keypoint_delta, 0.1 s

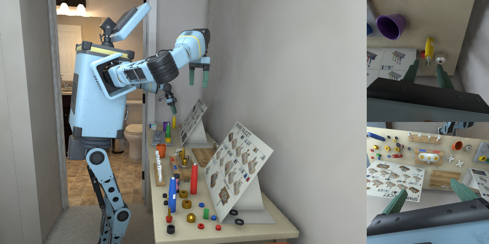R 71 85 1183, 0 100 0, -46 0 89, 110. L -54 383 2021, 34 94 -6, 19 0 98, 44. Base. Camera 1317, 1 22 98, 100 -4 0

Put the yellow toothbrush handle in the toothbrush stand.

R500500500 L500530499501500500501500500 B500500500
